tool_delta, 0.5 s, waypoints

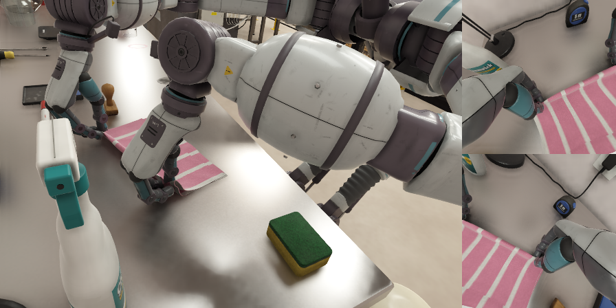R -259 370 568, 33 92 22, -61 39 -69, 0, tips 21 51 153, 30 70 154, 6 67 153. L -80 371 411, 17 92 35, 62 -38 69, 0, tips 22 -52 151, 30 -71 154, 6 -68 153. Camera 404, 7 58 81, 99 -11 0

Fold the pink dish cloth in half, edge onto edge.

R500500500500500500508t501493501i500503500m500506501 L499501500500500500508t500509502i500499500m500495502
